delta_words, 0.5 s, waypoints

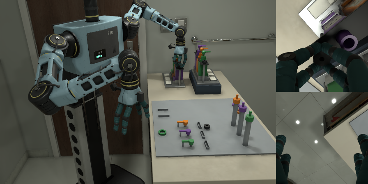R -41 472 767, 0 100 0, 63 0 78, 112, tips 19 -66 131, 19 66 131, -19 66 131, -19 -66 131. L 254 560 1586, 0 100 0, 65 0 76, 0, tips 19 5 130, 19 -8 131, -19 -10 130, -19 8 130. Base. Camera 720, -2 43 90, 100 4 0

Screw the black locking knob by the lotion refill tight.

R right 0 L right 1 down 1 cw 40t499495498i500510496m500508497r500490496 B500500500
